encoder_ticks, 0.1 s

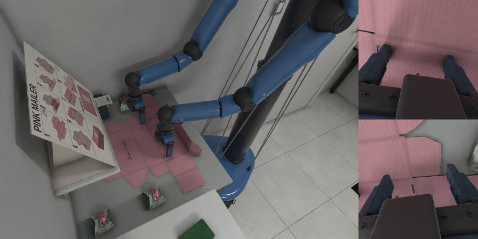R joints -4 24 60 3 -85 0, 560 -166 42, -3 5 -100, 7 -100 -5, 94. L joints -22 19 62 0 -81 22, 509 47 15, 1 0 -100, 0 -100 0, 94. Torso joints 788. Base. Camera 772 572 875, -35 -56 -75, -89 45 8
1998,2317,2732,2083,1076,2049,94,1803,2265,2755,2047,1126,2296,94,788,0,0,2048

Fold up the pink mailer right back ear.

1995,2340,2648,2081,1132,2039,94,1803,2271,2717,2048,1153,2297,94,787,0,0,2048
